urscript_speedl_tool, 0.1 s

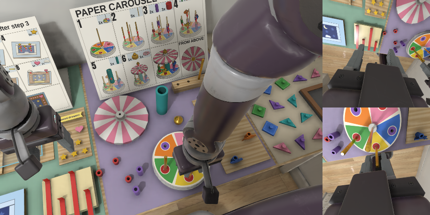R 75 553 158, 0 100 0, 95 0 31, 26. L -229 446 168, 1 100 0, 95 -1 31, 60. Base. Camera 1469, 0 86 52, 100 0 0

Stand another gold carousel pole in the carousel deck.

speedl(in_tool([0.001, -0.004, -0.132, 0.00, 0.00, 0.00]), a=5) # right
rq_move(185) # right
speedl(in_tool([0.000, 0.000, 0.000, 0.00, 0.00, 0.00]), a=5) # left
rq_move(93) # left
set_base([0.000, 0.000, 0.00])
